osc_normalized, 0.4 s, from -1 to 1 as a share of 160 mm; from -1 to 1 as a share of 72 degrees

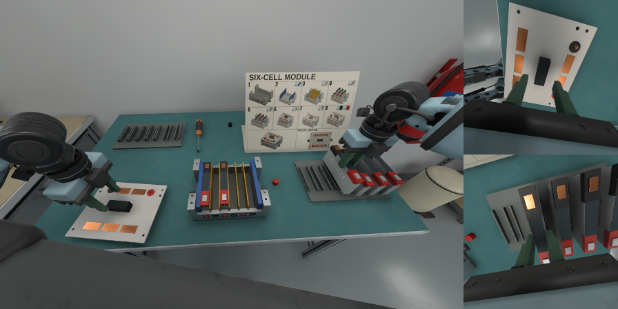R 543 -298 100, -1 -1 -100, 21 -98 0, 22. L 323 368 95, -1 -1 -100, 100 8 -1, 46. Base. Head 9 48. Camera 184 12 478, 66 11 -74, 16 -99 0

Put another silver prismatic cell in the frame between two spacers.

[-0.005, 0.014, 0.405, 0.000, 0.000, 0.000, 1.00, 0.000, 0.000, 0.000, 0.000, 0.000, 0.000, 0.17, 0.000, 0.000, 0.000, 0.000, 0.000]
